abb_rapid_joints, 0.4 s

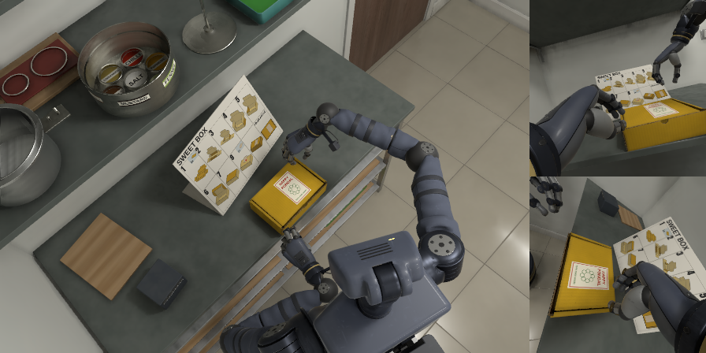R joints 74 35 -71 72 102 -69 -50, 613 -132 979, 1 0 -100, 17 99 0, 26, tips 15 26 124, 21 67 125, 4 67 125, -13 68 121, -27 70 109. L joints 24 24 -89 127 -61 -98 101, 398 14 951, 76 -21 -61, -65 -35 -68, 9, tips 15 -35 124, 24 -59 125, 6 -59 125, -10 -40 66, -21 -39 60. Torso joints 725. Base. Camera -70 241 2392, 43 -15 -89, -48 -87 -9
T_ROB_R: MoveAbsJ [73.9,34.6,-70.9,72.0,101.6,-69.3,-50.0], vmax, fine, tool0;
T_ROB_R: g_MoveTo 26.1;
T_ROB_R: Set_thumb [14.8,26.4,124.2];
T_ROB_R: Set_index [21.3,67.4,125.0];
T_ROB_R: Set_middle [3.7,67.5,125.1];
T_ROB_R: Set_ring [-12.8,68.1,121.4];
T_ROB_R: Set_little [-27.2,69.9,109.0];
T_ROB_L: MoveAbsJ [24.2,23.6,-88.6,127.3,-61.4,-97.8,101.4], vmax, fine, tool0;
T_ROB_L: g_MoveTo 9.2;
T_ROB_L: Set_thumb [15.4,-34.7,124.5];
T_ROB_L: Set_index [23.5,-58.7,125.1];
T_ROB_L: Set_middle [6.2,-59.1,125.2];
T_ROB_L: Set_ring [-9.7,-40.3,66.3];
T_ROB_L: Set_little [-21.4,-38.9,59.6];
Set_torso [724.8];
Set_base [0.0,0.0,0.0];

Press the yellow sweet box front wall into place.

T_ROB_R: MoveAbsJ [74.2,36.3,-70.4,73.0,101.6,-69.5,-47.7], vmax, fine, tool0;
T_ROB_R: g_MoveTo 26.0;
T_ROB_R: Set_thumb [15.0,26.5,124.3];
T_ROB_R: Set_index [21.3,67.5,125.0];
T_ROB_R: Set_middle [3.6,67.6,125.0];
T_ROB_R: Set_ring [-12.8,68.5,121.5];
T_ROB_R: Set_little [-27.2,69.7,109.0];
T_ROB_L: g_MoveTo 9.5;
T_ROB_L: Set_thumb [15.3,-34.7,124.5];
T_ROB_L: Set_index [23.6,-58.8,125.1];
T_ROB_L: Set_middle [6.2,-59.2,125.2];
T_ROB_L: Set_ring [-9.7,-40.3,65.5];
T_ROB_L: Set_little [-21.1,-39.0,59.0];
Set_base [-0.1,0.0,0.0];
